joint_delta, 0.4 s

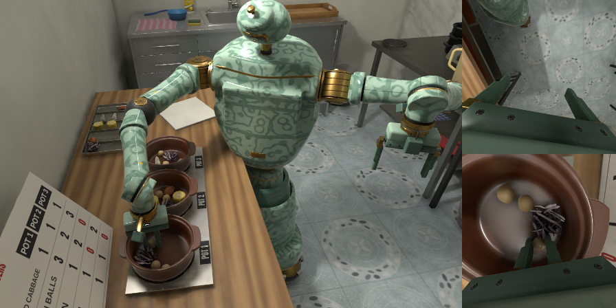R joints 100 21 -105 53 -109 92 -27, 651 -203 39, 0 0 -100, 52 -85 0, 24. L joints 134 82 -99 113 158 -141 88, 400 421 253, 0 0 -100, 0 100 0, 110. Torso joints 246. Base. Camera 1152 184 794, -77 -23 -60, -28 96 -1

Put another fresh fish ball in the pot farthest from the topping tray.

R501500500502500500501515 B500500500
